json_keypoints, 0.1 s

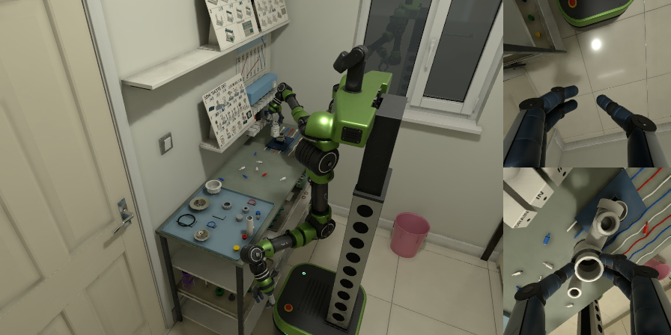R 588 -613 991, -3 -3 -100, -62 -79 4, 32, tips 0 -24 145, 12 25 146, -12 26 146. L 160 477 765, 0 0 -100, -94 35 0, 26, tips 0 22 146, 12 -21 146, -12 -21 146. Base. Camera -163 1235 1980, 37 -74 -56, -89 -45 0
{"right": {"points": [591.2, -608.9, 1110.8, 603.8, -592.3, 989.7, 571.5, -633.4, 992.0], "thumb": [0.0, -23.9, 144.5], "index": [11.5, 25.1, 146.3], "middle": [-11.5, 26.0, 146.4]}, "left": {"points": [160.5, 476.7, 884.7, 138.3, 485.2, 764.8, 181.8, 469.0, 764.6], "thumb": [0.0, 22.4, 145.7], "index": [11.5, -21.0, 146.3], "middle": [-11.5, -21.0, 146.3]}, "base": [0.0, 0.0, 0.000]}

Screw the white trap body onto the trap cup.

{"right": {"points": [591.3, -607.0, 1112.4, 599.6, -596.2, 991.7, 576.3, -625.9, 993.3], "thumb": [0.0, 2.5, 134.0], "index": [11.5, 2.1, 138.2], "middle": [-11.5, 2.2, 137.7]}, "left": {"points": [160.4, 478.1, 883.9, 138.5, 486.4, 763.9, 181.7, 470.4, 763.8], "index": [11.5, -20.9, 146.3], "middle": [-11.5, -20.9, 146.3]}, "base": [0.1, -6.0, 0.000]}
